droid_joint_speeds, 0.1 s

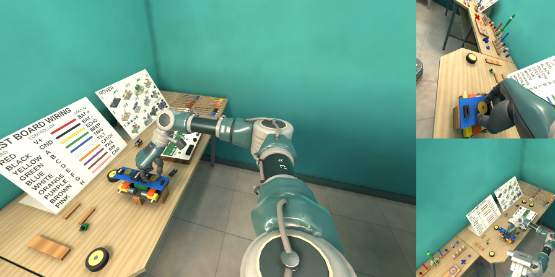R joints 68 68 -72 83 115 -68 -66, 532 -312 874, 0 0 -100, 30 95 0, 10, tips 16 30 124, 15 65 126, 7 45 63, -10 43 56, -22 42 51. Torso joints 646. Base. Head -53 37. Camera 107 -75 1382, 48 -64 -60, -80 -60 0

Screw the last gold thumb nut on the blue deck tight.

[0.00, -0.01, 0.00, -0.01, 0.00, 0.00, 0.00, 0.88, -0.001, -0.011, 0.001, -0.002, 0.014, 0.002, 0.000, 0.000, 0.000, 0.000, 0.000, 0.000, 0.000, 0.000, 0.000, 0.000, 0.000, 0.000, 0.00, 0.00, 0.00]
